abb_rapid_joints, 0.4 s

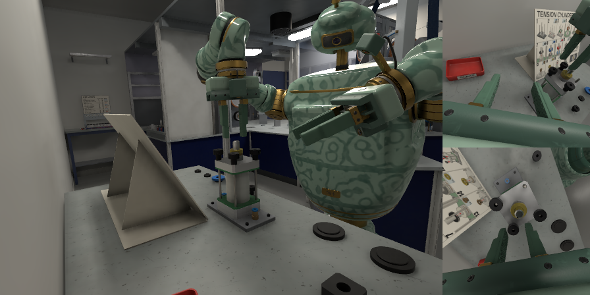R joints 127 20 -96 85 -104 114 142, 519 -67 1062, 0 1 -100, -91 42 1, 31. L joints 88 60 -64 128 81 -52 -139, 537 118 1070, 61 -66 -43, -73 -68 0, 56. Torso joints 236. Base. Camera 893 317 1125, -64 -74 -18, -75 66 -5
T_ROB_R: MoveAbsJ [127.3,19.6,-96.3,85.4,-104.4,114.3,142.5], vmax, fine, tool0;
T_ROB_R: g_MoveTo 31.0;
T_ROB_L: MoveAbsJ [88.4,60.3,-63.9,128.2,81.4,-52.1,-139.0], vmax, fine, tool0;
T_ROB_L: g_MoveTo 55.8;
Set_torso [236.3];
Set_base [0.0,0.0,0.0];

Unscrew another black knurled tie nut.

T_ROB_R: MoveAbsJ [126.1,16.2,-95.9,80.1,-106.3,115.3,160.7], vmax, fine, tool0;
T_ROB_L: MoveAbsJ [88.4,60.3,-63.9,128.2,81.5,-52.0,-139.1], vmax, fine, tool0;
